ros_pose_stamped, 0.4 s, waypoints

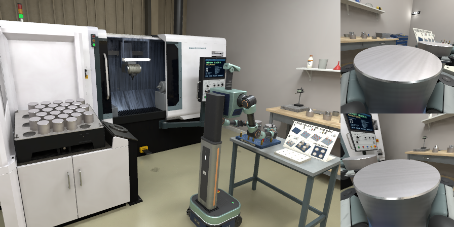R 670 -72 168, 71 71 1, 71 -71 0, 77, tips 0 -50 144, 12 44 146, -12 43 146. L 671 58 166, 71 -71 1, -71 -71 0, 77, tips 0 51 145, 12 -44 146, -12 -43 146. Base. Camera -1526 -1540 926, 51 82 -25, 85 -52 2
right_pose: {position: {x: 0.6702, y: -0.0723, z: 0.1676}, orientation: {x: -0.651, y: -0.269, z: -0.656, w: 0.271}}
right_gripper: {position: 0.0769}
right_thumb: {thumb_x: 0.0000, thumb_y: -0.0504, thumb_z: 0.1441}
right_index: {index_x: 0.0115, index_y: 0.0437, index_z: 0.1457}
right_middle: {middle_x: -0.0115, middle_y: 0.0435, middle_z: 0.1458}
left_pose: {position: {x: 0.6714, y: 0.0575, z: 0.1662}, orientation: {x: 0.649, y: -0.267, z: 0.657, w: 0.274}}
left_gripper: {position: 0.0769}
left_thumb: {thumb_x: 0.0000, thumb_y: 0.0505, thumb_z: 0.1446}
left_index: {index_x: 0.0115, index_y: -0.0436, index_z: 0.1456}
left_middle: {middle_x: -0.0115, middle_y: -0.0434, middle_z: 0.1456}
base: {forward: 0.0000, left: 0.0000, turn_left: 0.000}

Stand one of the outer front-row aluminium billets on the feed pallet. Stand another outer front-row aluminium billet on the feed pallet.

right_pose: {position: {x: 0.6688, y: -0.0716, z: 0.1497}, orientation: {x: -0.655, y: -0.273, z: -0.652, w: 0.267}}
right_gripper: {position: 0.0623}
right_thumb: {thumb_x: 0.0000, thumb_y: -0.0131, thumb_z: 0.1394}
right_index: {index_x: 0.0115, index_y: 0.0198, index_z: 0.1435}
right_middle: {middle_x: -0.0115, middle_y: 0.0195, middle_z: 0.1435}
left_pose: {position: {x: 0.6694, y: 0.0567, z: 0.1469}, orientation: {x: 0.654, y: -0.272, z: 0.652, w: 0.270}}
left_gripper: {position: 0.0623}
left_thumb: {thumb_x: 0.0000, thumb_y: 0.0135, thumb_z: 0.1395}
left_index: {index_x: 0.0115, index_y: -0.0198, index_z: 0.1435}
left_middle: {middle_x: -0.0115, middle_y: -0.0197, middle_z: 0.1435}
base: {forward: -0.0002, left: 0.0000, turn_left: 0.000}
